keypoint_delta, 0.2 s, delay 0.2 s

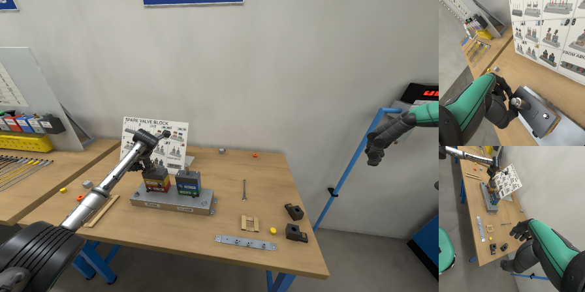R 301 157 190, 0 100 -1, -60 1 80, 62, tips 15 8 124, 21 85 125, 4 85 125, -13 85 122, -28 88 109. L -319 442 507, 1 100 0, 87 -1 -49, 0, tips 18 -36 105, 19 -58 107, 7 -43 73, -10 -40 64, -21 -39 58. Base. Camera 602, 0 52 85, 100 -1 0

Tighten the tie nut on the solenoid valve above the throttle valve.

R500500500503500495498501503t500500500i500500500m500500500r500500500 L499499501489501490512500509t503483490i503518489m500500495r500500496l501499497 B500500500
